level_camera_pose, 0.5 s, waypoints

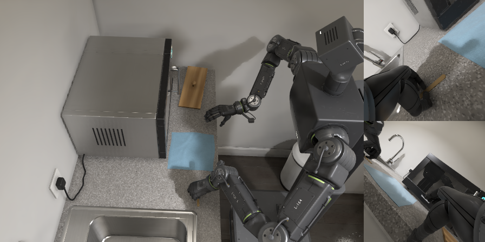R 167 1191 959, -62 77 -17, -74 -64 -20, 81, tips 13 -10 103, 18 89 104, 3 90 105, -10 90 102, -24 88 86. L 77 1226 608, 0 100 0, 100 0 3, 0, tips 15 -28 90, 16 -47 91, 5 -36 59, -8 -34 53, -18 -33 48. Camera 2133, 1 78 63, 100 -1 0
R542798490438577483426436480081t500500500i500500500m500500500r500500500l500500500 L519806402500600500600500503000t500500500i500500500m500500500r500500500l500500500

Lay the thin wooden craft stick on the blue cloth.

R542798490438577483426436479081 L519802402500600500600500502000t501495498i500504498m500500495r500500498l500500497
